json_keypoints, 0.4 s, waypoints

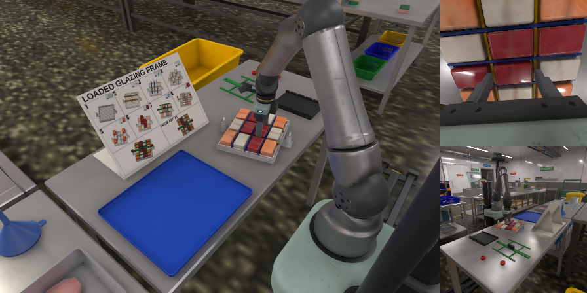R 454 -261 54, 0 0 -100, 29 -96 0, 74. Base. Camera -8 547 749, 48 -58 -65, -78 -63 -1
{"arm": {"points": [454.1, -261.2, 174.1, 440.7, -215.7, 54.2, 467.7, -305.9, 53.9]}, "base": [0.0, 0.0, 0.000]}

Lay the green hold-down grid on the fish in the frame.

{"arm": {"points": [456.0, -261.8, 188.9, 442.6, -216.3, 69.1, 469.6, -306.5, 68.8]}}
